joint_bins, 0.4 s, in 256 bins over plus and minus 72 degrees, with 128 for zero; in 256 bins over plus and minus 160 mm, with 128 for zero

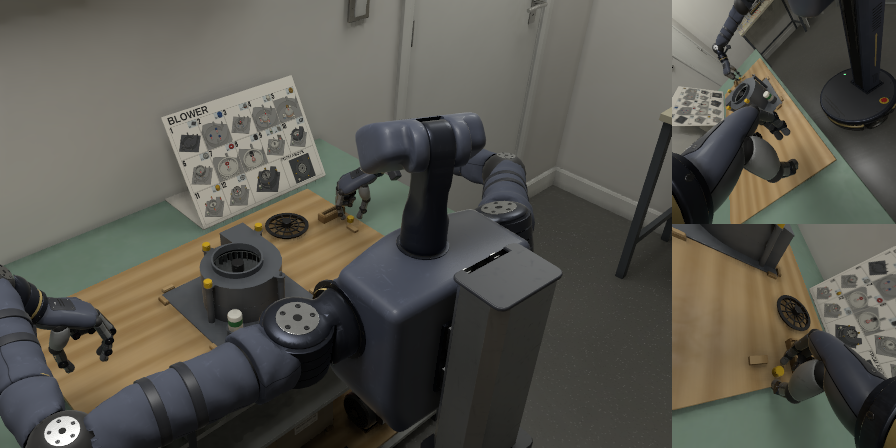R joints 72 54 -79 66 113 -59 -58, 616 -339 32, 0 0 -100, 51 86 0, 15, tips 15 25 124, 15 68 126, 6 44 74, -10 40 66, -21 39 59. L joints 97 91 -88 96 128 -95 -82, 372 443 186, 0 0 -100, 3 100 0, 40, tips 15 -19 124, 24 -74 125, 6 -75 125, -10 -41 66, -22 -39 60. Torso joints 630. Base. Camera -538 649 1050, 64 -52 -57, -62 -79 2

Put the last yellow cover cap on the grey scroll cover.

129 128 125 128 130 130 127 37 128 130 128 128 126 128 128 128 128 128 128 128 128 128 128 128 128 128 128 128 128 128 106 128 128 128 128 128 128 128 128 128 128 128 128 128 128 128 128 128 128 128
